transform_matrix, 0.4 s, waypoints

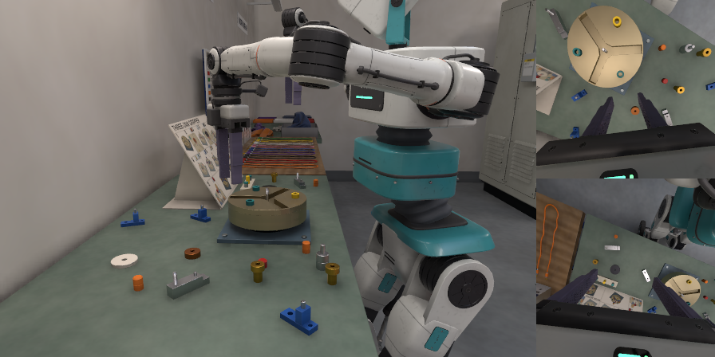R 253 -360 1144, 0 0 -100, 0 100 0, 128. L 484 36 988, -1 0 -100, -39 92 0, 56. Base. Camera 509 881 1192, -13 -96 -24, -99 14 -1
right matrix: -1.000 -0.001 0.001 0.253 -0.001 1.000 0.001 -0.360 -0.001 0.001 -1.000 1.144; gripper: 0.128
left matrix: -0.922 -0.387 -0.007 0.484 -0.387 0.922 0.000 0.036 0.007 0.002 -1.000 0.988; gripper: 0.056
base: 0.000 0.000 0.000

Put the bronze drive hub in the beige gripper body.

right matrix: -1.000 -0.001 0.000 0.253 -0.001 1.000 0.000 -0.360 0.000 0.000 -1.000 1.144
left matrix: -0.758 -0.653 0.000 0.575 -0.653 0.758 -0.004 0.098 0.003 -0.003 -1.000 0.867
